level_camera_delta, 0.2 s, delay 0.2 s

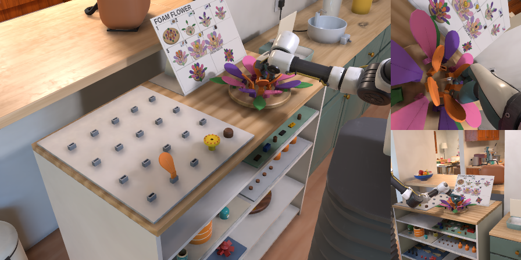R 259 721 1297, 25 95 19, -53 -3 85, 3, tips 15 36 124, 15 62 126, 7 45 63, -10 43 56, -22 42 51. Base. Camera 774, -1 59 81, 100 2 0

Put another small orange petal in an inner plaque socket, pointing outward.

R501500499500500500508t501494500i500504499r500499499l501499500
